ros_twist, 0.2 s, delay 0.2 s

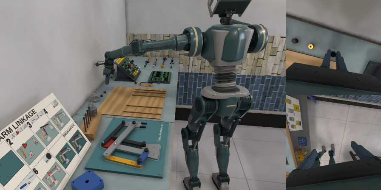R 537 -265 241, 0 0 -100, 0 -100 0, 110. L 331 742 52, 5 17 -98, 96 -28 0, 17. Base. Camera -1226 735 652, 89 -15 -42, -17 -98 -1

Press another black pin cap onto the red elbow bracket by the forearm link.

right_twist: {linear: {x: 0.000, y: 0.000, z: 0.000}, angular: {x: 0.00, y: 0.00, z: 0.00}}
right_gripper: {position: 0.110}
left_twist: {linear: {x: -0.003, y: -0.116, z: 0.041}, angular: {x: 0.02, y: 0.02, z: 0.28}}
left_gripper: {position: 0.009}
cmd_vel: {linear: {x: 0.000, y: 0.000}, angular: {z: 0.00}}
